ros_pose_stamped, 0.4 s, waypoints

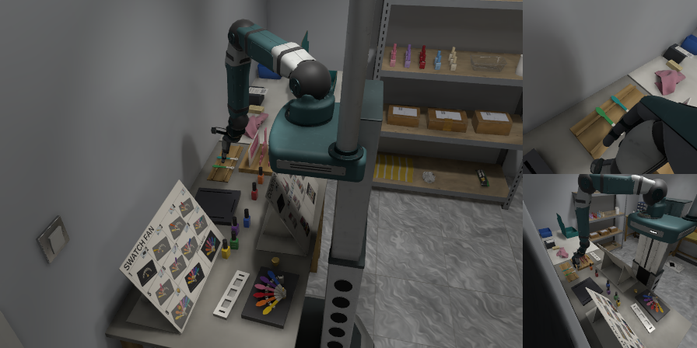R 452 -315 149, 21 30 -93, 30 -92 -23, 11, tips 15 28 124, 15 64 125, 6 44 74. Base. Camera -74 1110 1193, 20 -77 -60, -97 -23 -3
pose: {position: {x: 0.4520, y: -0.3145, z: 0.1487}, orientation: {x: -0.973, y: -0.136, z: -0.125, w: 0.138}}
gripper: {position: 0.0110}
thumb: {thumb_x: 0.0150, thumb_y: 0.0280, thumb_z: 0.1244}
index: {index_x: 0.0155, index_y: 0.0645, index_z: 0.1252}
middle: {middle_x: 0.0063, middle_y: 0.0437, middle_z: 0.0741}
base: {forward: 0.0000, left: 0.0000, turn_left: 0.000}

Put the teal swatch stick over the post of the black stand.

pose: {position: {x: 0.4915, y: -0.4754, z: 0.1246}, orientation: {x: -0.973, y: -0.043, z: -0.218, w: 0.059}}
gripper: {position: 0.0111}
thumb: {thumb_x: 0.0148, thumb_y: 0.0279, thumb_z: 0.1239}
index: {index_x: 0.0153, index_y: 0.0650, index_z: 0.1253}
middle: {middle_x: 0.0062, middle_y: 0.0436, middle_z: 0.0739}
